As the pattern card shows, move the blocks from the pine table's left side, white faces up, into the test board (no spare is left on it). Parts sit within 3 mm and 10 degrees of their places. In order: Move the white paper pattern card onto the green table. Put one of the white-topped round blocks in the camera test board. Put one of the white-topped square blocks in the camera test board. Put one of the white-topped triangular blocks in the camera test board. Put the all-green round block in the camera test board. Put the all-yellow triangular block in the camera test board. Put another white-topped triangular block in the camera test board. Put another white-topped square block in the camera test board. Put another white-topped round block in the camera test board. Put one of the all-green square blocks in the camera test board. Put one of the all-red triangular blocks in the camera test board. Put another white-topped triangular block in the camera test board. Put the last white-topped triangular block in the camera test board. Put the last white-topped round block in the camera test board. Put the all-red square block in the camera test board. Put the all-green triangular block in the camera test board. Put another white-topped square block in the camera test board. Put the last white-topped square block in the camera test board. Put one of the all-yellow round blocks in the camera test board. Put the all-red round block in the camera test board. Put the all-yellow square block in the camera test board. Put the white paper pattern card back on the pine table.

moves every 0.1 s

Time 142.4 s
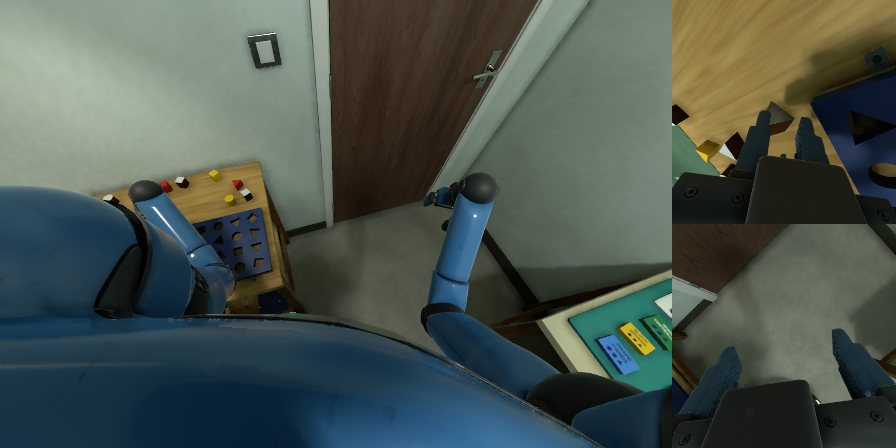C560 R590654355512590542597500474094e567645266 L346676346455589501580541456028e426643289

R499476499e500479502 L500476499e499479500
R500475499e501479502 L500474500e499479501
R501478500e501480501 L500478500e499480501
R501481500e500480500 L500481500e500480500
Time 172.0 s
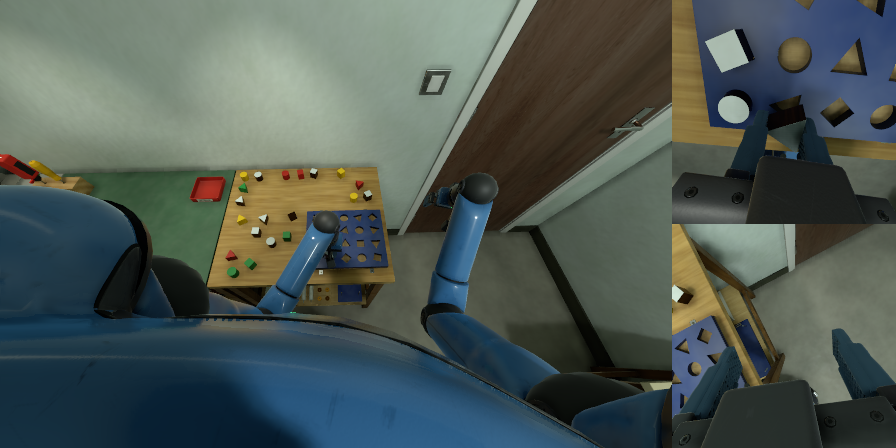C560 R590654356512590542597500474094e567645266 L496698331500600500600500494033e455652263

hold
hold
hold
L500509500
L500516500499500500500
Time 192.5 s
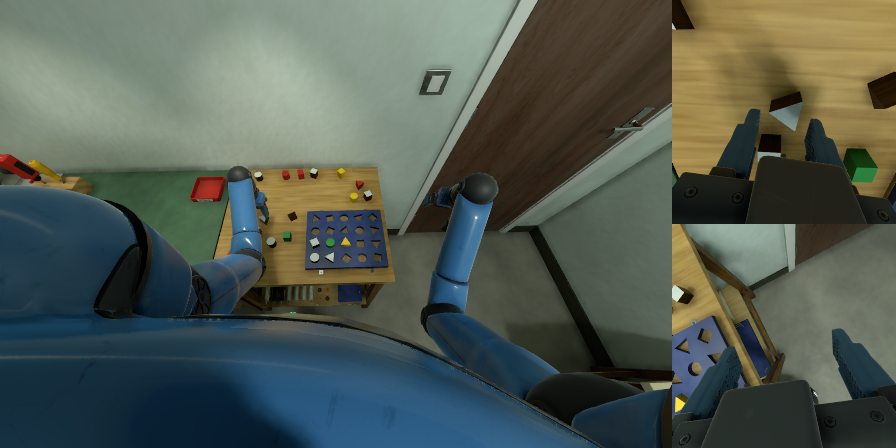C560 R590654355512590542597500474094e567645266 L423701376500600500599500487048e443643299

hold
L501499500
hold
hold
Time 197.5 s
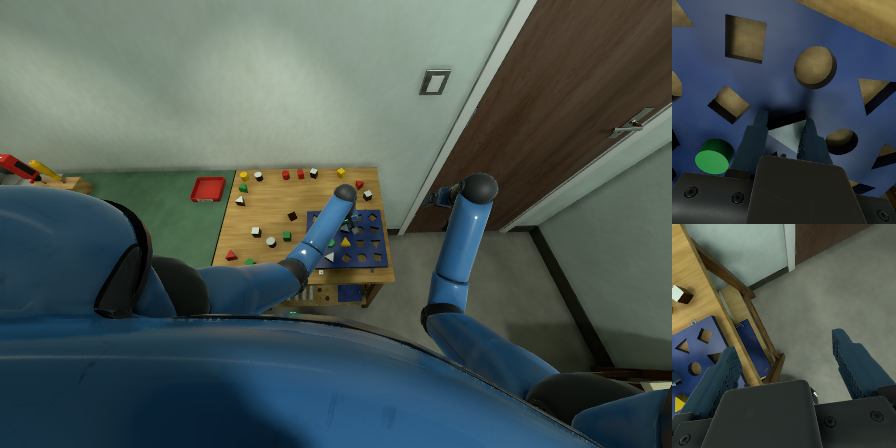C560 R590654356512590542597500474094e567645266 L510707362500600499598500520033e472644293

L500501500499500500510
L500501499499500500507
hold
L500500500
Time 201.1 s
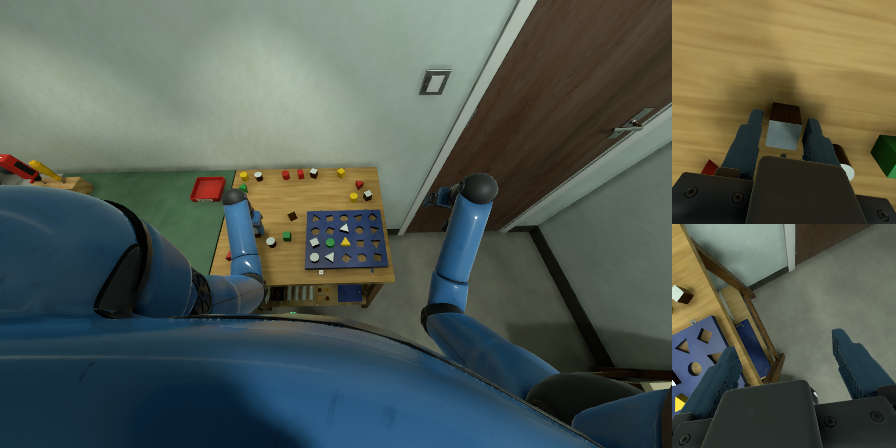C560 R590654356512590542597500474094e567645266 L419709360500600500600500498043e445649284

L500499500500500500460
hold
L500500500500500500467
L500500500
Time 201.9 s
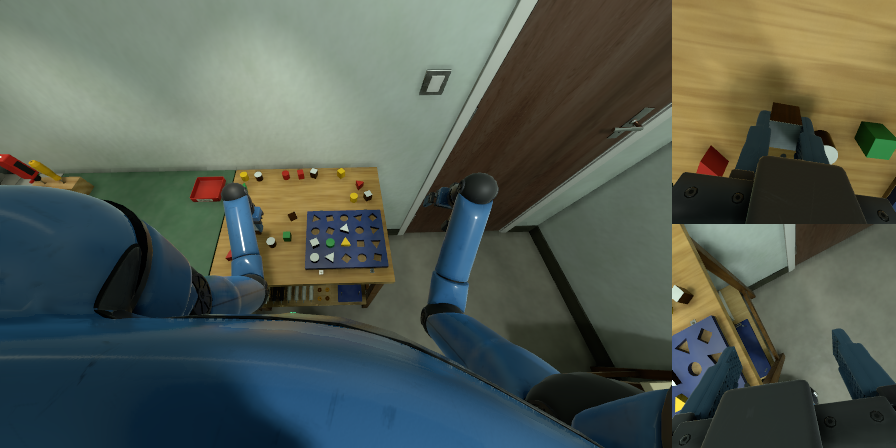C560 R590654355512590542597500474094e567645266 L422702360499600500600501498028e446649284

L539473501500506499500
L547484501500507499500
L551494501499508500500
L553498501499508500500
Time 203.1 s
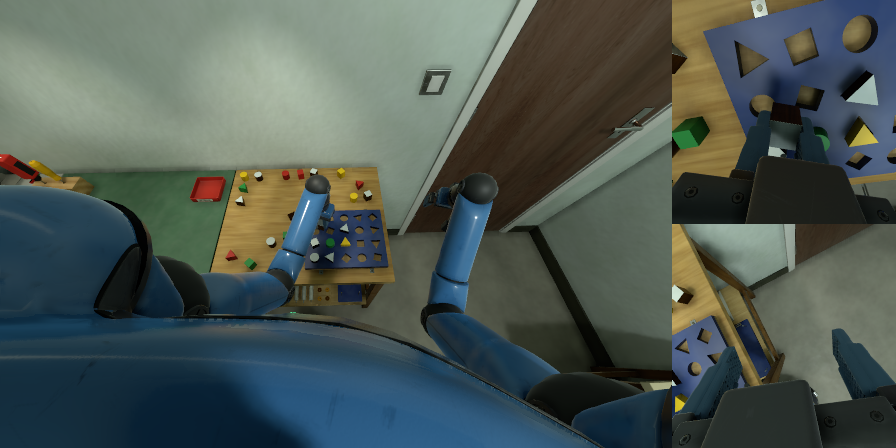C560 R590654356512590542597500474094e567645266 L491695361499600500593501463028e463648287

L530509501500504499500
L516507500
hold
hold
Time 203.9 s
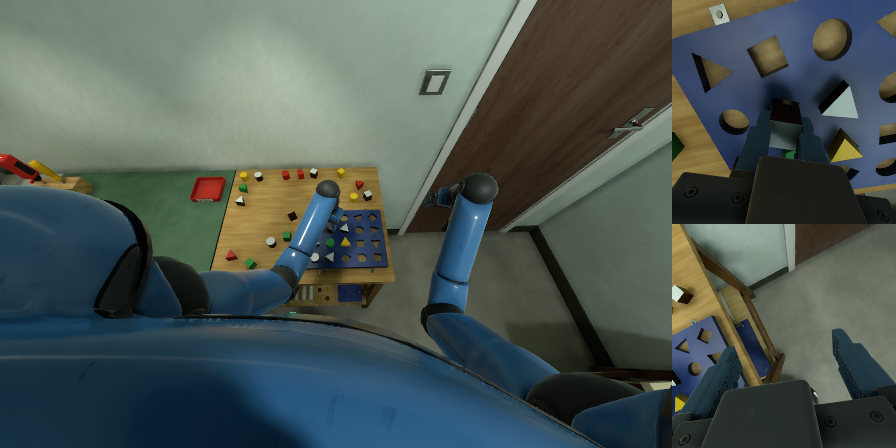C560 R590654356512590542597500474094e567645266 L496701361500600499592500461028e465647288

L499512500
L500511500
L500510499
L500505500
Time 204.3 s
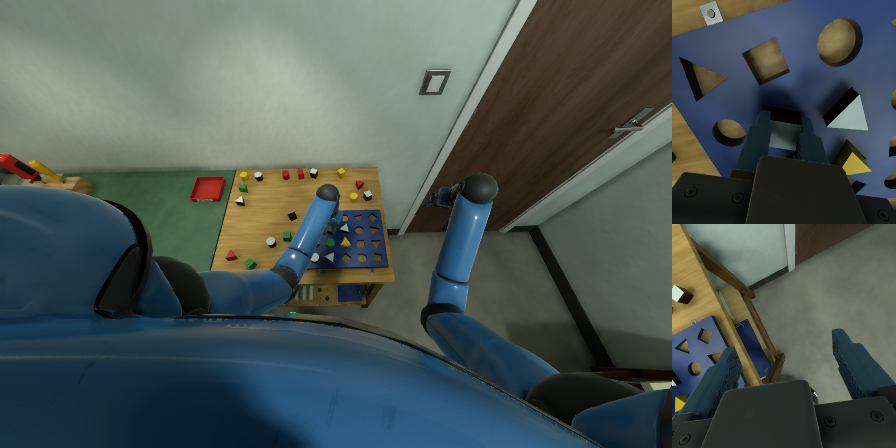C560 R590654356512590542597500474094e567645266 L496707362500600499592499461028e466647288

hold
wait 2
L500501500500500500510
L500501500500500500507
hold
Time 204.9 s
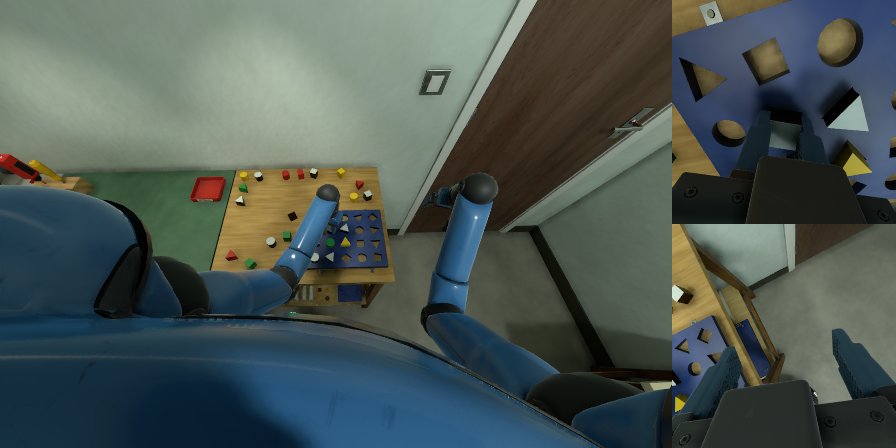C560 R590654356512590542597500474094e567645266 L496707362500600499592500461029e466647289

hold
L500500500
hold
L500490499
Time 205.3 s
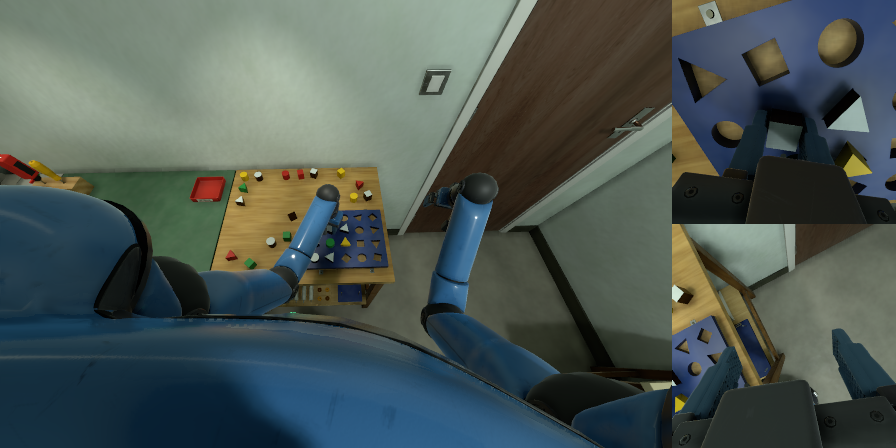C560 R590654355512590542597500474094e567645266 L496707361500600499592500461035e465647288

L500474499
L489471498
L470482494500498500500
L455493490500496500514
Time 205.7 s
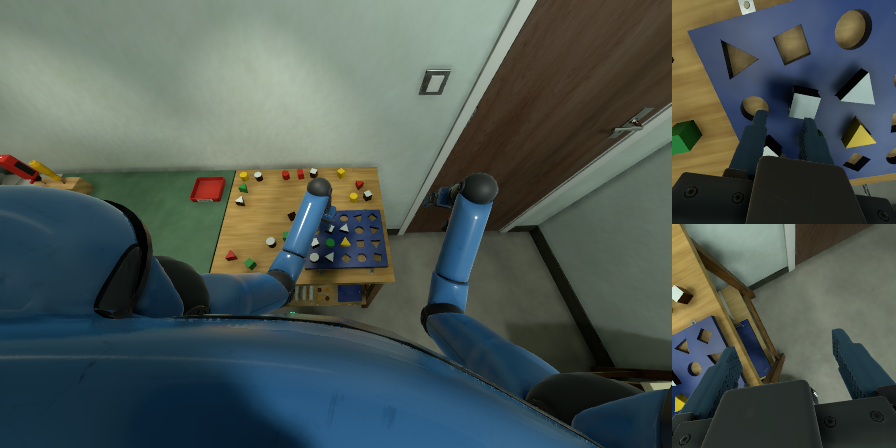C560 R590654356511590542597500474094e566645266 L490697360500600499592500462035e463648286

L450498488500496500500
L449500488500496501500
L449501489500496501500
L449501489500496500500
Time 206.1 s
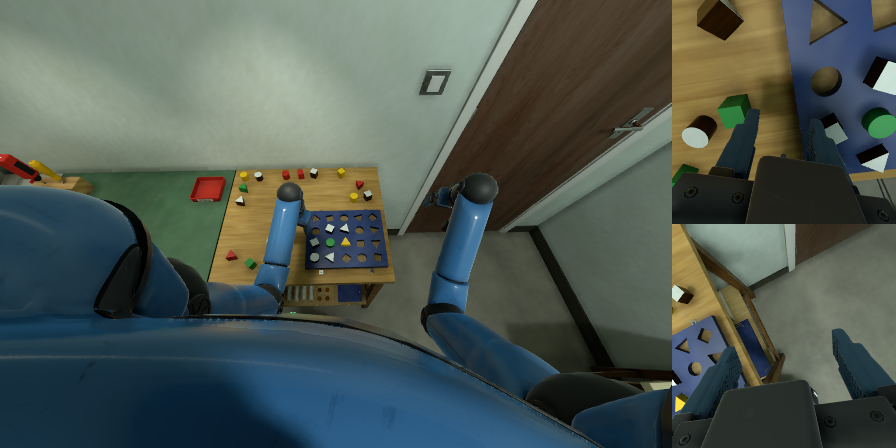C560 R590654356512590542597500474094e567645266 L465697355501600500595499468049e456651278

L449500489500495500500
L450500489500495501500
L449500489500496501500
L456504491500497501500
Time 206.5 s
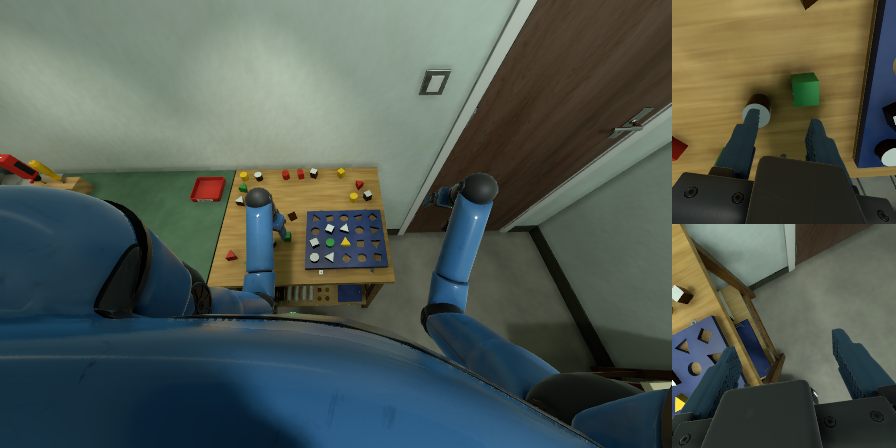C560 R590654356512590542597500474094e567645266 L442697350501600500597499475049e452651272

L469512493500497501500
L483513496
L494507499
hold
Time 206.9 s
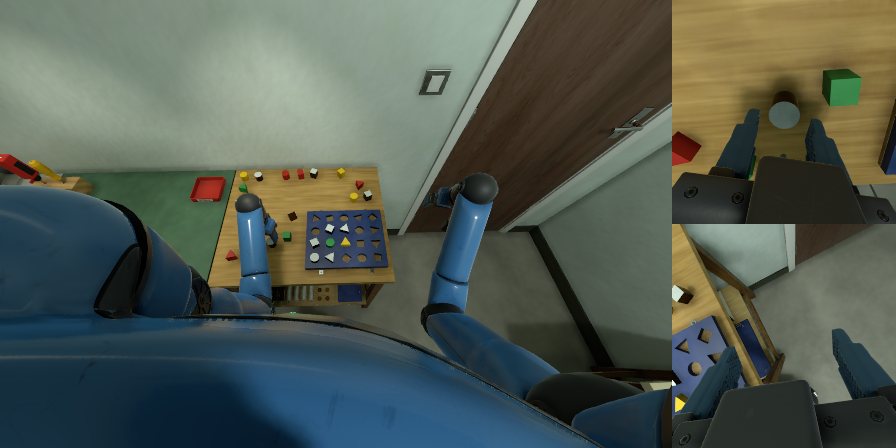C560 R590654356512590542597500474094e567645266 L436701349500600500597500477049e451652271

hold
hold
L500512500
L500523500
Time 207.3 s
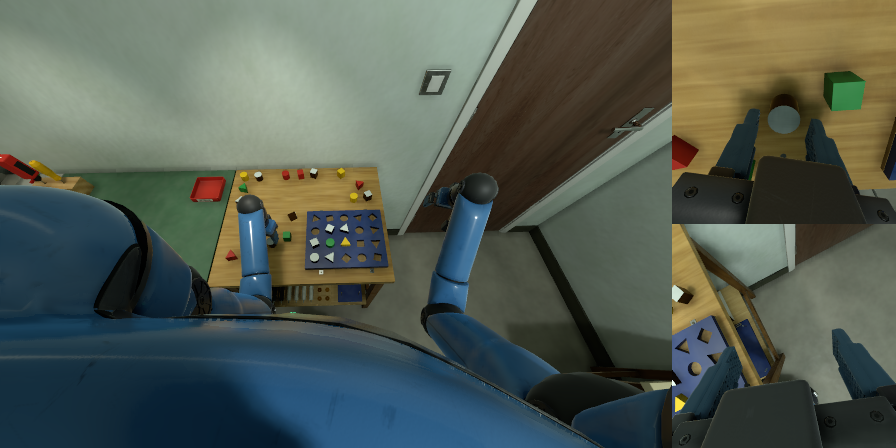C560 R590654356512590542597500474094e567645266 L436703349500600500597500477049e451652271

L500520500
L500512500
L500505500
hold
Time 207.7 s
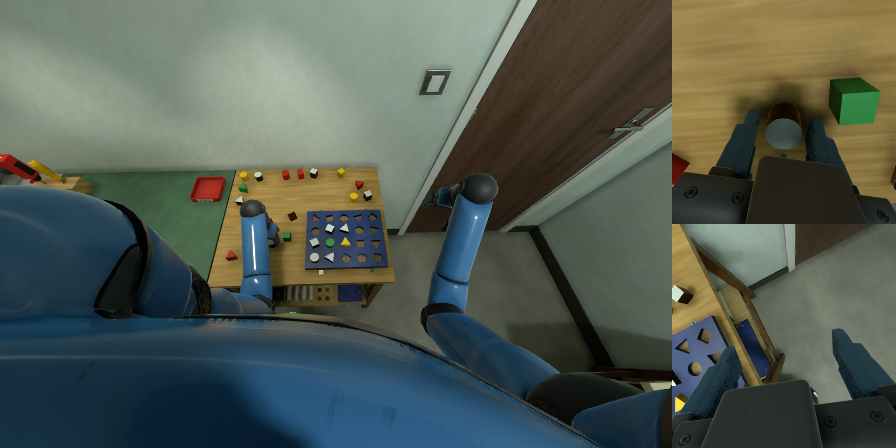C560 R590654356512590542597500474094e567645266 L436709349500600500597500477049e451652270

L500500500
L500500500501500500460
L500500500500500500460
L500500500500500500460
hold
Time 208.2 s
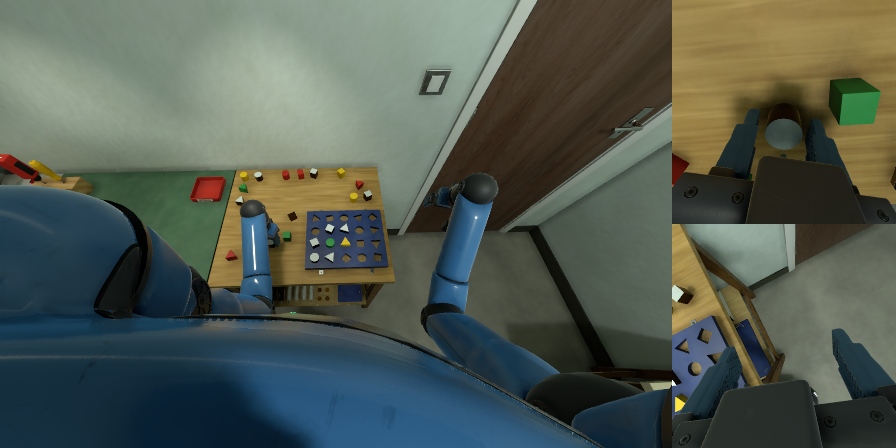C560 R590654356512590542597500474094e567645266 L436710349500600500597500477049e451652270

hold
L500499499500500500464
hold
hold
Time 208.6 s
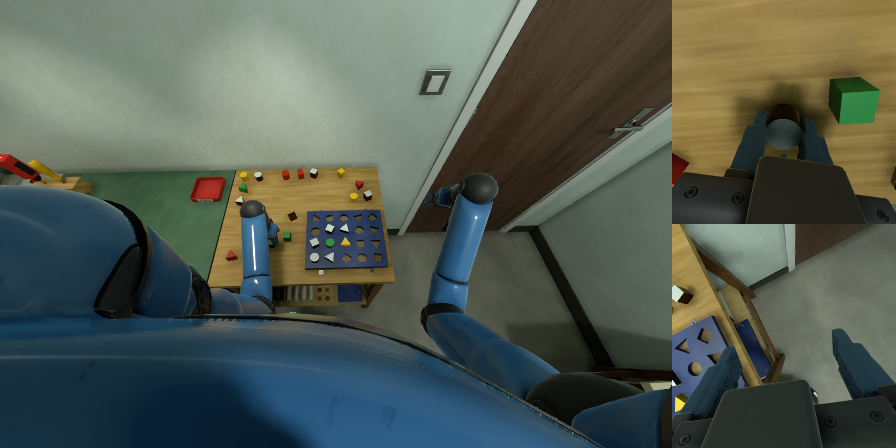C560 R590654356512590542597500474094e567645266 L436709349500600500597500477033e451652270

L501492500
L503477501
L513468502
L527468504
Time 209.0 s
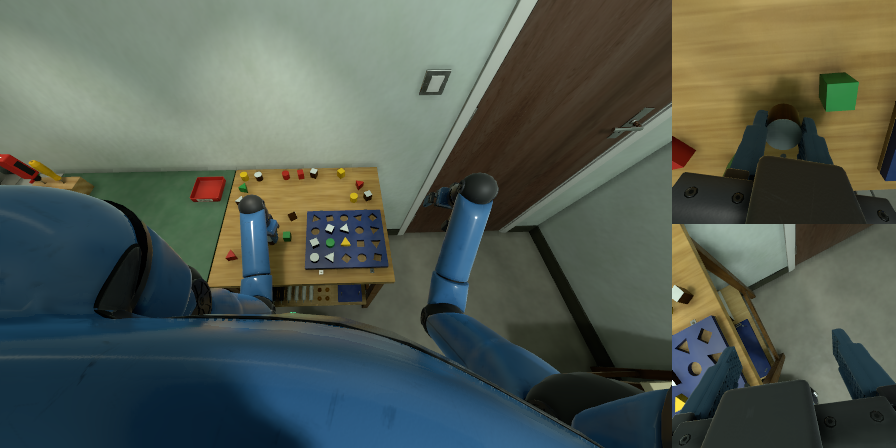C560 R590654356512590542597500474094e567645266 L439701349500600501597500477033e452652270

L538477506
L545489507
L548497507
L548500507
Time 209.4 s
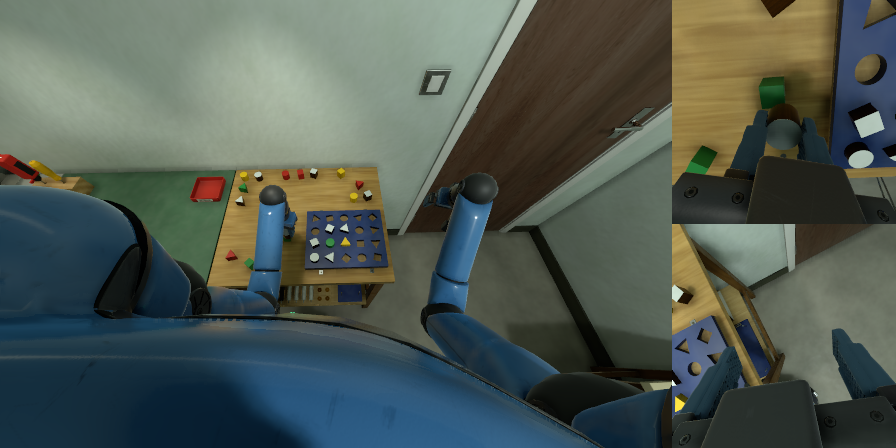C560 R590654356512590542597500474094e567645266 L458695352499600500597501477033e454651273

L548500507
L549500507
L549500508
L549500508
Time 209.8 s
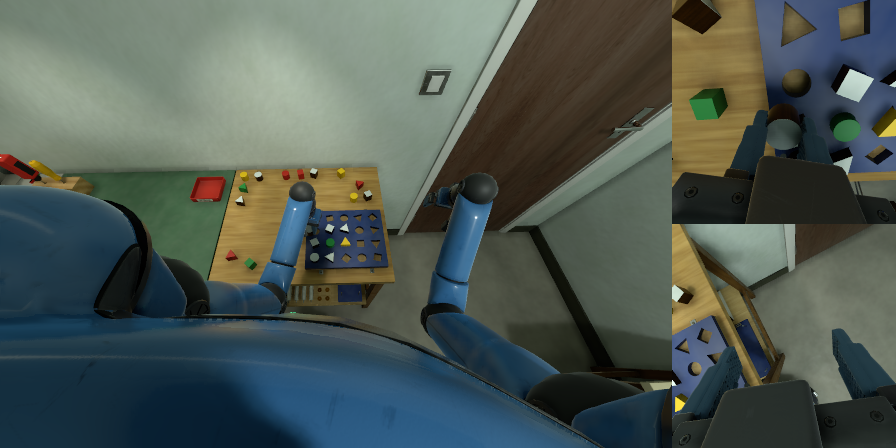C560 R590654356512590542597500474094e567645266 L480695355499600500597501477033e459650279

L548500507
L548500507
L548500508
L548499508
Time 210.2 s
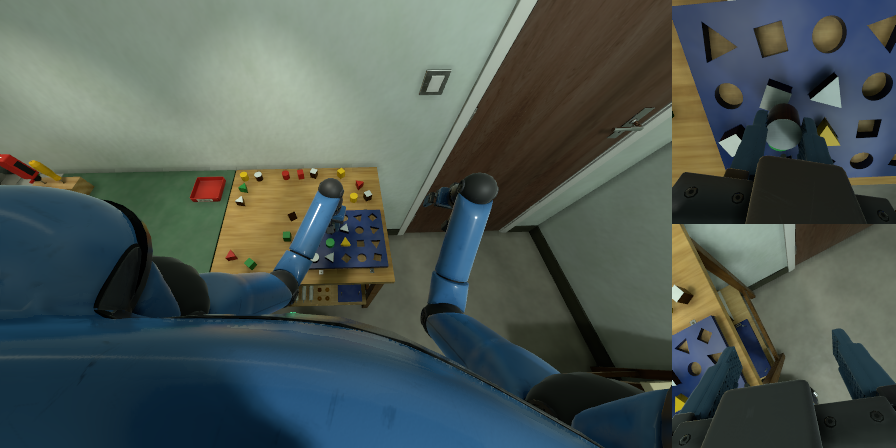C560 R590654356512590542597500474094e567645266 L499695358499600500597501477033e467647287

L549500507
L549500507
L542503506
L532508505
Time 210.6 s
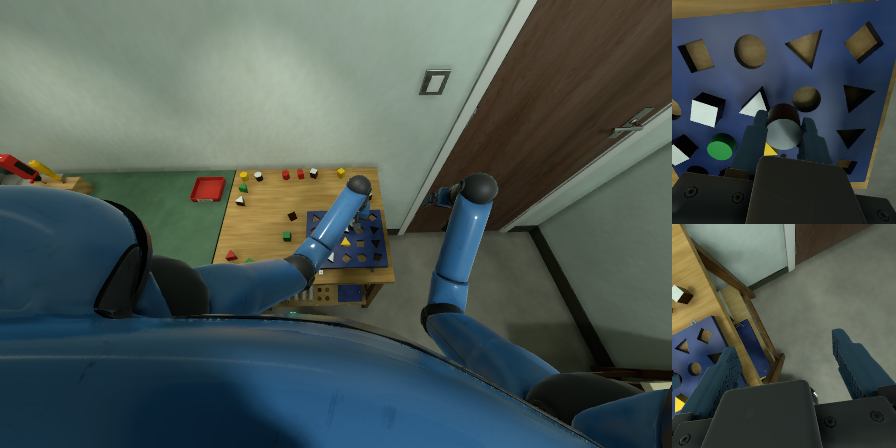C560 R590654356512590542597500474094e567645266 L520695361499600500597501477033e478641295

L519509503
L507504501
L501500500
hold
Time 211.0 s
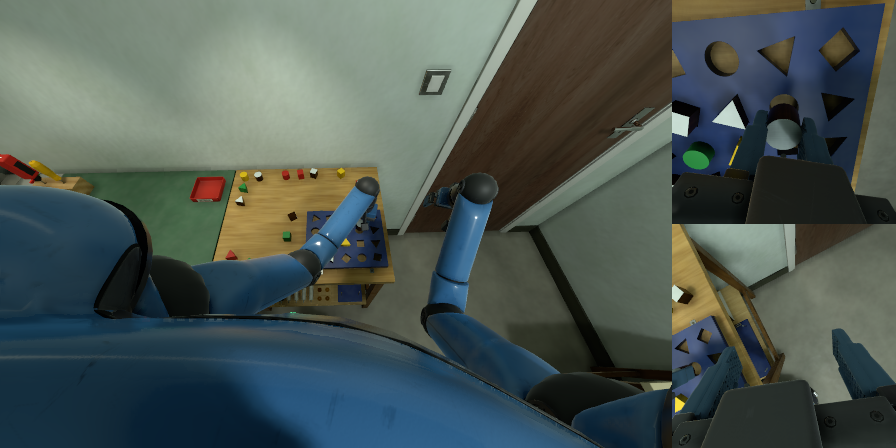C560 R590654355512590542597500474094e567645266 L527698362500600500597500477033e481640297

hold
L500509500
L500517501499500500500
L500516501
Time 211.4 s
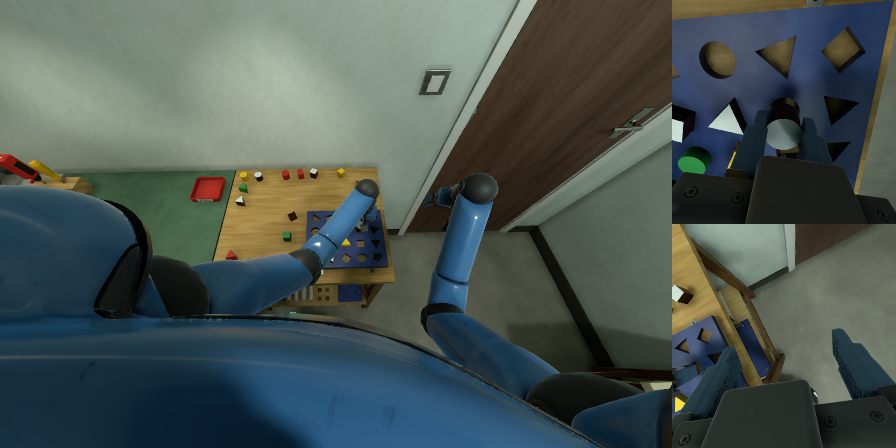C560 R590654356512590542597500474094e567645266 L527702363500600500597500477033e481639298

L500512500
L500511499
L500510499
L500505500
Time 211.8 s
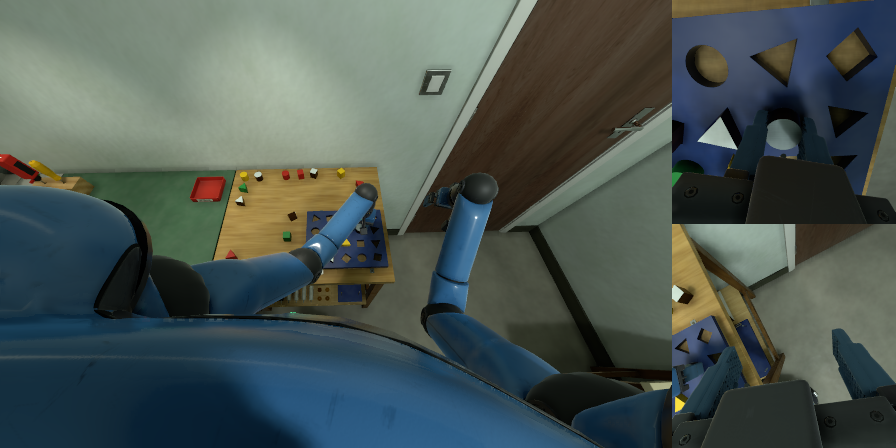C560 R590654356512590542597500474094e567645266 L527707363500600499597500477033e481639298

L500501500
hold
hold
L500500500500500500510
L500500500500500500507
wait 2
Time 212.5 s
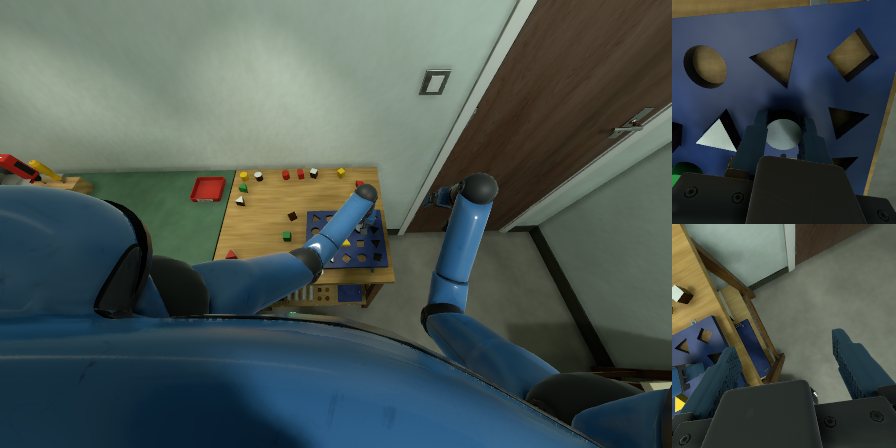C560 R590654356512590542597500474094e567645266 L527707363500600500597500477040e481639298

hold
hold
L499491500
L499475500
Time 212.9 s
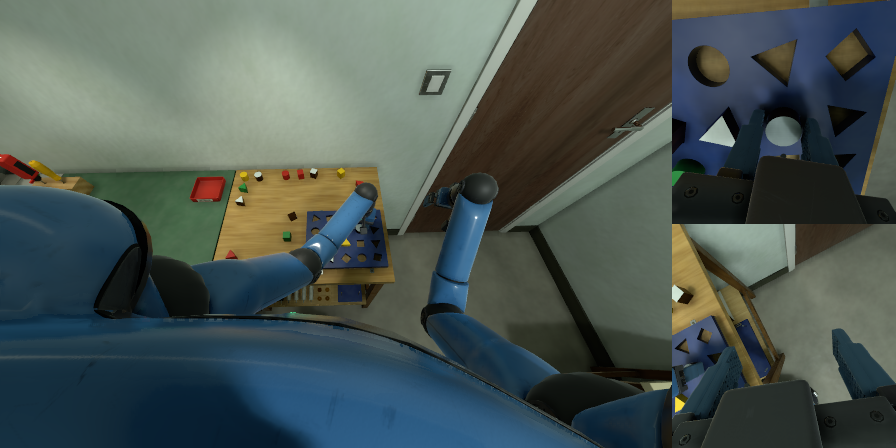C560 R590654355512590542597500474094e567645266 L527704363500600500597500477040e481639298

L487474498500499500500
L466487496500496500500
L451498495500495500503
L446501494500495500500
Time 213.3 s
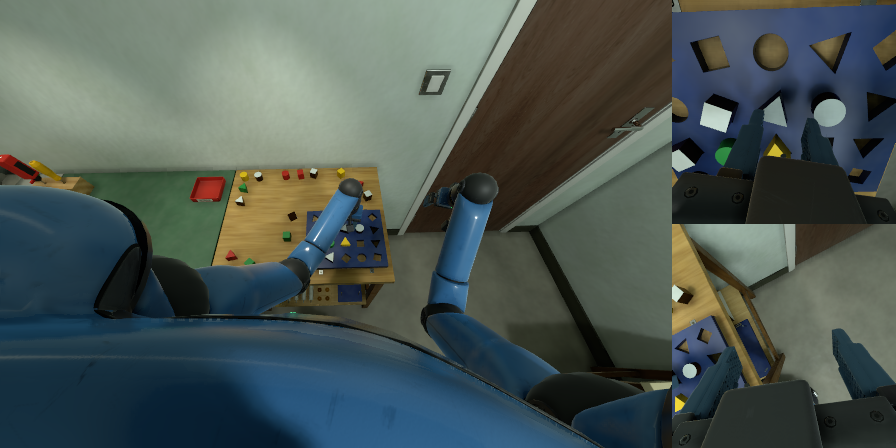C560 R590654356511590542597500474094e566645266 L511699361501600500598499482040e473644293

L446501494500495500500
L448500495500495501500
L449500495500494501500
L449500495500494501500
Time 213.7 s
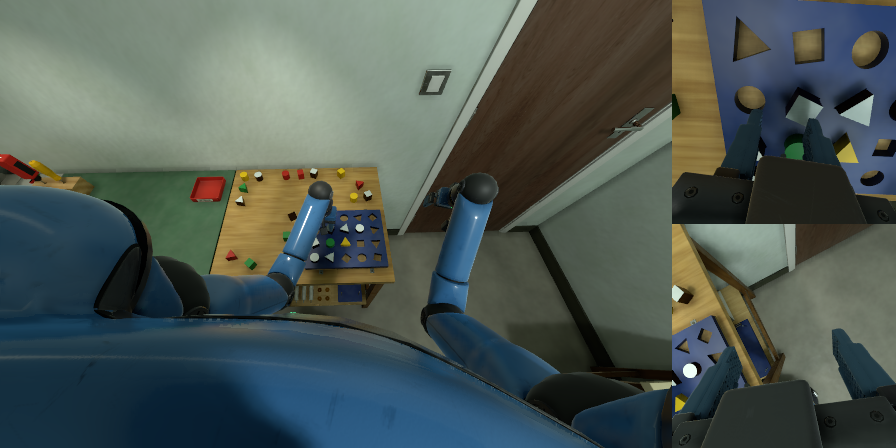C560 R590654356512590542597500474094e567645266 L488699359501600500600499491043e463648284

L448500495500495501500
L448500495500495500500
L448500494500495500500
L448500494500495501500
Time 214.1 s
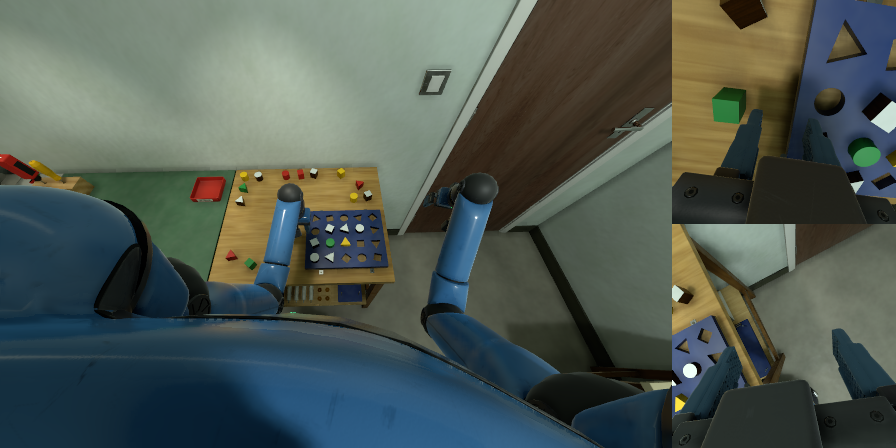C560 R590654356512590542597500474094e567645266 L465699356501600500600499498043e456650278

L455502496500495501500
L465505496500496501500
L478505498
hold
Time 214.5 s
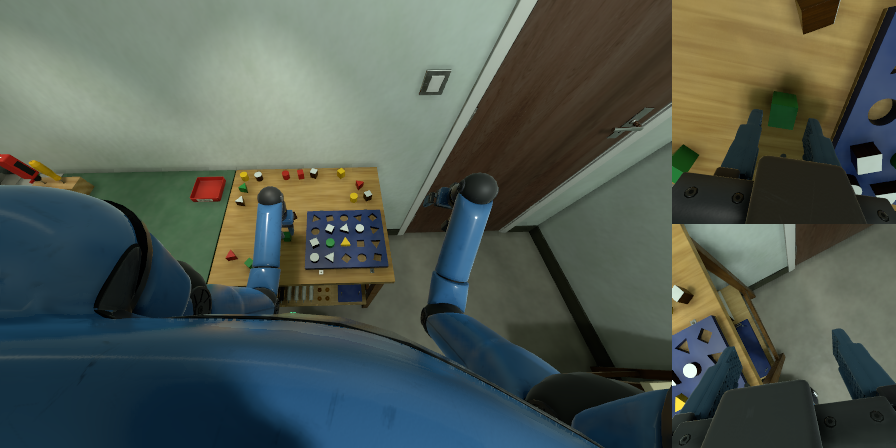C560 R590654356512590542597500474094e567645266 L452701355500600500600500503043e453651275

L499500500
hold
hold
L500511500
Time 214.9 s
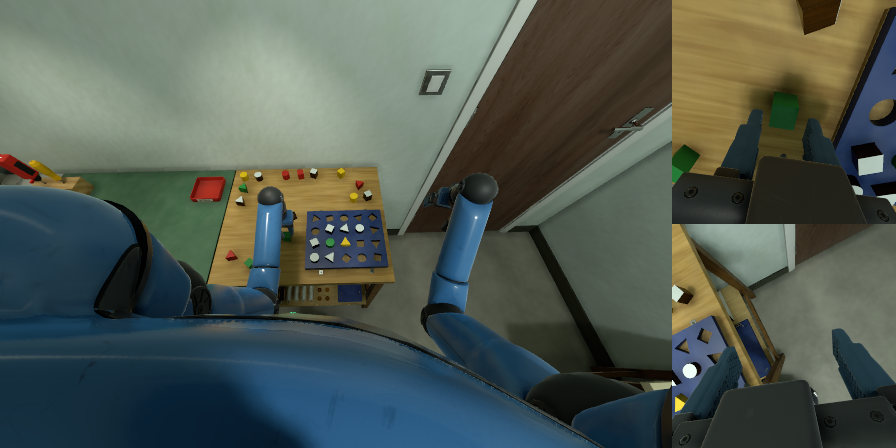C560 R590654356512590542597500474094e567645266 L452701355500600501600500503043e453651275

L500522501
L500520500
L500512500
hold
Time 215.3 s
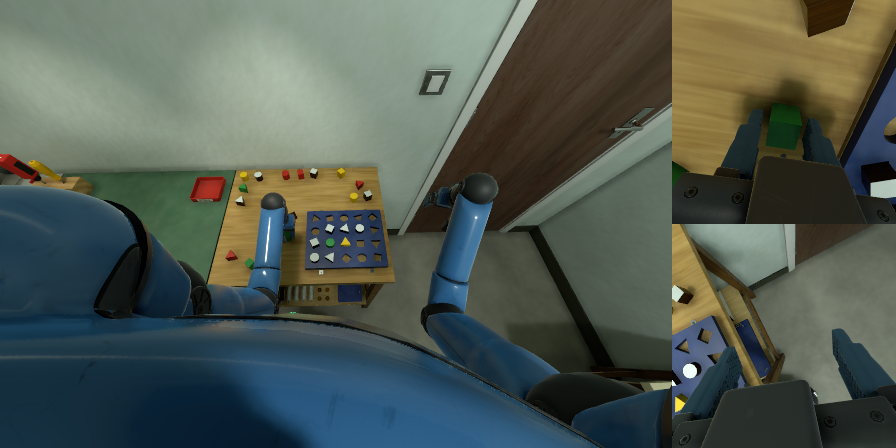C560 R590654355512590542597500474094e567645266 L452709355500600500600500503043e453651275

L500501500
L500500500500500500460
L500500500500500500460
L500499500500500500460
L500499499500500500460
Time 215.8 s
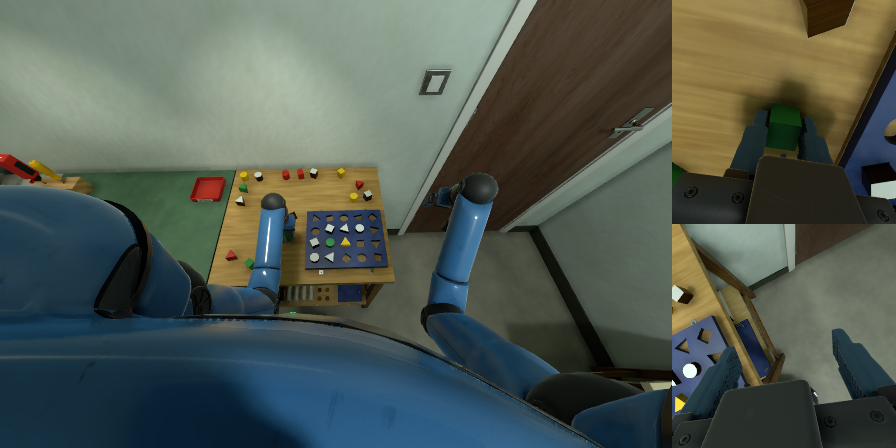C560 R590654356512590542597500474094e567645266 L452709355500600500600500503029e453651275

hold
L500500500
L500497500
L504484498500502500500
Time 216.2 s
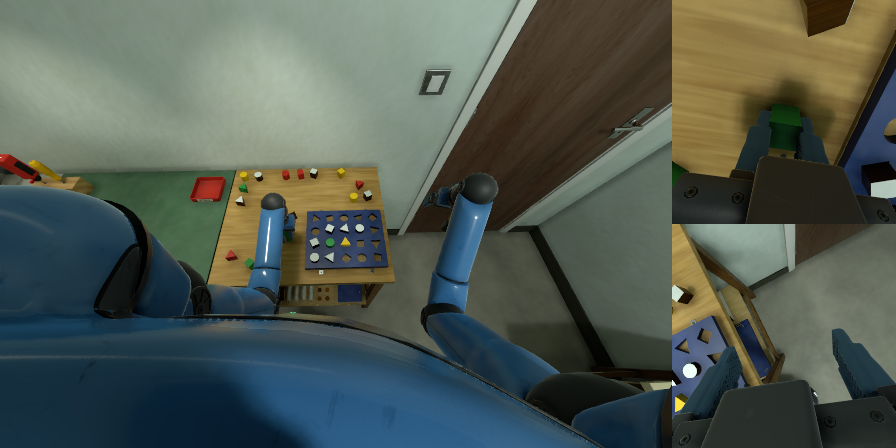C560 R590654356512590542597500474094e567645266 L452708355500600500600500503028e453651275

L511471495500504500500
L524468490500508500500
L537473485499512500500
L544484482499514500500
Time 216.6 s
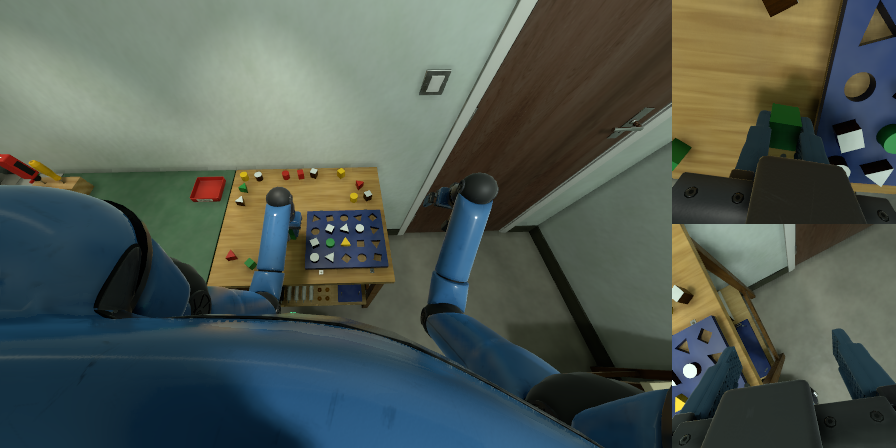C560 R590654356512590542597500474094e567645266 L460697352500600501600500493028e455651272

L548493481500515500500
L549498481500516499500
L549500481499517499500
L549501480499517499500
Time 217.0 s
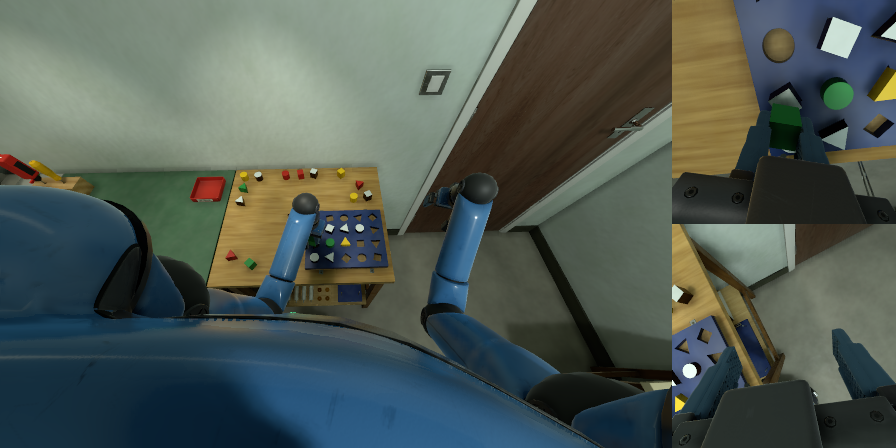C560 R590654356512590542597500474094e567645266 L483694343499600500594501467028e457652269

L550500480500516499500
L550501480500516500500
L548502481500516500500
L539507485499513499500
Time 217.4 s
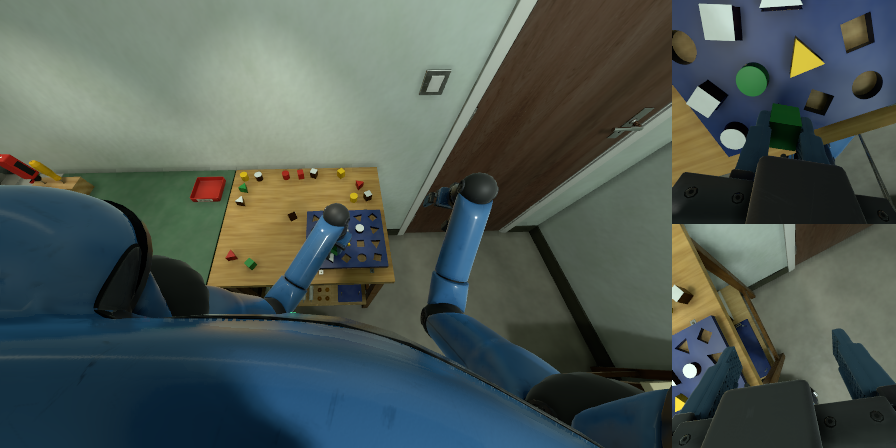C560 R590654356512590542597500474094e567645266 L505695334499600501583501445028e460652269

L528510490499509499500
L515507494
L505502498
hold
